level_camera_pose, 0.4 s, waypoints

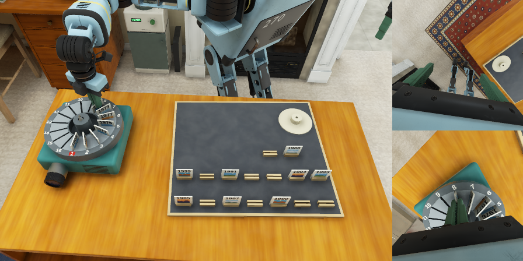R -315 693 635, 0 100 0, 89 0 -45, 2. L 605 534 802, 0 100 0, -83 0 -56, 110. Base. Camera 818, 0 80 60, 100 0 0
R421673409500600500589500455002 L651634450500600500417500444110 B500500500

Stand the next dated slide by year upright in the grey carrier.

R421673409500600500589500455017
